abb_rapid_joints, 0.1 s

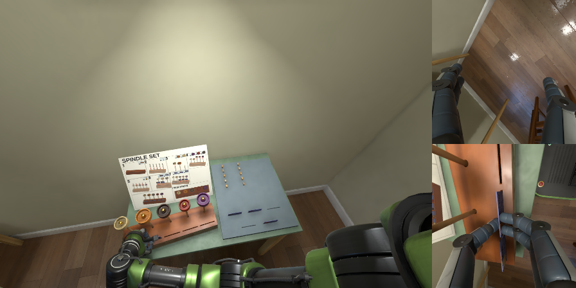R joints -76 18 75 -51 -79 -113, 320 250 888, 22 -10 -97, -96 -17 -20, 0, tips 0 -12 146, 12 2 142, -12 1 142. L joints 88 20 68 -13 -96 -49, 112 749 826, 30 29 -91, -71 -57 -42, 126, tips 0 75 145, 12 -74 147, -12 -74 147. Torso joints 713. Base. Head -9 49. Camera 109 -8 1717, 65 -10 -75, -15 -99 0
T_ROB_R: MoveAbsJ [-75.8,17.7,75.5,-50.6,-78.9,-112.5], vmax, fine, tool0;
T_ROB_R: g_MoveTo 0.0;
T_ROB_R: Set_thumb [0.0,-12.3,146.1];
T_ROB_R: Set_index [11.5,1.8,142.1];
T_ROB_R: Set_middle [-11.5,1.4,141.8];
T_ROB_L: MoveAbsJ [88.4,19.6,67.6,-12.8,-95.9,-48.6], vmax, fine, tool0;
T_ROB_L: g_MoveTo 126.1;
T_ROB_L: Set_thumb [0.0,75.2,145.4];
T_ROB_L: Set_index [11.5,-74.1,146.5];
T_ROB_L: Set_middle [-11.5,-74.1,146.5];
Set_torso [713.1];
Set_base [0.0,0.0,0.0];
Set_head [-8.7,48.7];

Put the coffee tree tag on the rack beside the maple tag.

T_ROB_R: MoveAbsJ [-75.7,17.1,76.1,-50.3,-78.3,-111.9], vmax, fine, tool0;
T_ROB_R: Set_thumb [0.0,-4.9,143.2];
T_ROB_R: Set_index [11.5,-1.1,140.8];
T_ROB_R: Set_middle [-11.5,-3.3,139.7];
